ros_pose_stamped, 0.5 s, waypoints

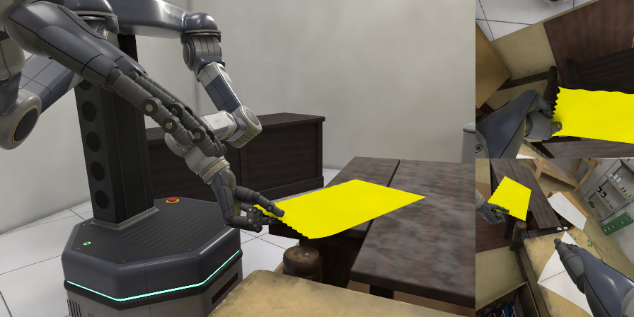R 469 -522 607, -9 -6 -99, 82 57 -11, 28, tips 56 104 74, 27 140 101, 5 153 102, -17 144 97, -40 123 85. L 481 -157 412, 93 28 -24, 15 30 94, 0, tips 15 -40 125, 16 -53 126, 6 -44 69, -10 -41 61, -21 -40 56. Camera 745 -746 679, -49 84 -22, 87 49 -5
right_pose: {position: {x: 0.4692, y: -0.5222, z: 0.6071}, orientation: {x: -0.463, y: -0.885, z: 0.051, w: 0.027}}
right_gripper: {position: 0.0282}
right_thumb: {thumb_x: 0.0559, thumb_y: 0.1035, thumb_z: 0.0740}
right_index: {index_x: 0.0267, index_y: 0.1404, index_z: 0.1008}
right_middle: {middle_x: 0.0048, middle_y: 0.1530, middle_z: 0.1021}
right_ring: {ring_x: -0.0172, ring_y: 0.1444, ring_z: 0.0974}
right_little: {little_x: -0.0396, little_y: 0.1233, little_z: 0.0848}
left_pose: {position: {x: 0.4811, y: -0.1570, z: 0.4115}, orientation: {x: 0.386, y: 0.686, z: 0.446, w: 0.427}}
left_gripper: {position: 0.0000}
left_thumb: {thumb_x: 0.0147, thumb_y: -0.0396, thumb_z: 0.1251}
left_index: {index_x: 0.0164, index_y: -0.0526, index_z: 0.1256}
left_middle: {middle_x: 0.0063, middle_y: -0.0435, middle_z: 0.0690}
left_ring: {ring_x: -0.0099, ring_y: -0.0405, ring_z: 0.0612}
left_little: {little_x: -0.0213, little_y: -0.0400, little_z: 0.0555}

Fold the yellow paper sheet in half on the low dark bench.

right_pose: {position: {x: 0.4693, y: -0.5223, z: 0.6069}, orientation: {x: -0.463, y: -0.885, z: 0.050, w: 0.027}}
right_gripper: {position: 0.0281}
right_thumb: {thumb_x: 0.0559, thumb_y: 0.1036, thumb_z: 0.0740}
right_index: {index_x: 0.0272, index_y: 0.1431, index_z: 0.0971}
right_middle: {middle_x: 0.0048, middle_y: 0.1531, middle_z: 0.1020}
left_pose: {position: {x: 0.4910, y: -0.1390, z: 0.4640}, orientation: {x: 0.350, y: 0.775, z: 0.306, w: 0.427}}
left_gripper: {position: 0.0001}
left_thumb: {thumb_x: 0.0157, thumb_y: -0.0465, thumb_z: 0.1225}
left_index: {index_x: 0.0174, index_y: -0.0473, index_z: 0.1238}
left_middle: {middle_x: 0.0063, middle_y: -0.0436, middle_z: 0.0680}
left_ring: {ring_x: -0.0100, ring_y: -0.0406, ring_z: 0.0611}
left_little: {little_x: -0.0210, little_y: -0.0396, little_z: 0.0558}
